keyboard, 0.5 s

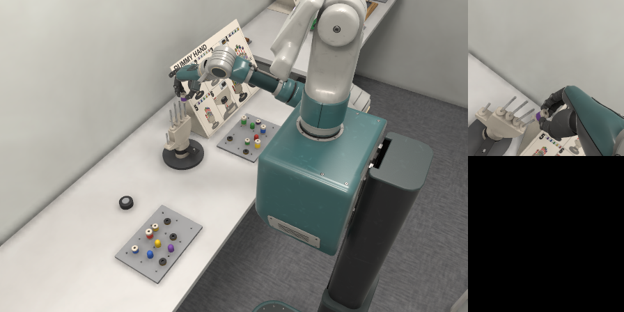R -154 800 1057, -13 98 17, -84 -20 51, 11, tips 16 43 123, 22 71 128, 4 65 128, -16 134 108, -36 120 90. Base. Camera 1809, 0 71 70, 100 0 0

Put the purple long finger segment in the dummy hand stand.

> d1 f13 x11
